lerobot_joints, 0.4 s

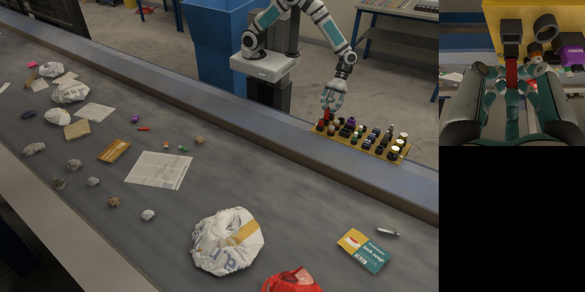R joints -94 35 102 -50 55 91, 183 550 234, 63 4 -78, 61 59 52, 30, tips 0 -31 147, 29 -10 147, 12 14 149, 13 -17 93, -17 -7 149. Torso joints 796. Base. Camera 1474 1055 1189, -53 -53 -66, -65 75 -8
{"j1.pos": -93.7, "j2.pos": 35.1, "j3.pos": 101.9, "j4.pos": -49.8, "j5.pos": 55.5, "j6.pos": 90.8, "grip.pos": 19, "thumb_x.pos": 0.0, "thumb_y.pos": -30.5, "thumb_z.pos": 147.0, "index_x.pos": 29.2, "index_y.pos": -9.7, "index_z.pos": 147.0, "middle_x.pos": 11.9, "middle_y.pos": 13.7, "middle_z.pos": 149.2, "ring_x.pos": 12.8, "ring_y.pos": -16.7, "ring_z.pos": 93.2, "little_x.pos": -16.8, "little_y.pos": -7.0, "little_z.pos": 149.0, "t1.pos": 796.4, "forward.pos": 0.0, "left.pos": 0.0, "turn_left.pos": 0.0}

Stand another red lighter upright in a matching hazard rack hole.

{"j1.pos": -93.7, "j2.pos": 36.8, "j3.pos": 102.0, "j4.pos": -50.8, "j5.pos": 54.3, "j6.pos": 92.4, "grip.pos": 10, "thumb_x.pos": 0.0, "thumb_y.pos": -30.5, "thumb_z.pos": 147.0, "index_x.pos": 29.1, "index_y.pos": -9.7, "index_z.pos": 147.0, "middle_x.pos": 4.6, "middle_y.pos": 6.8, "middle_z.pos": 144.4, "ring_x.pos": 12.6, "ring_y.pos": -16.9, "ring_z.pos": 93.7, "little_x.pos": -7.7, "little_y.pos": -1.6, "little_z.pos": 144.4, "t1.pos": 796.4, "forward.pos": 0.0, "left.pos": 0.1, "turn_left.pos": 0.0}
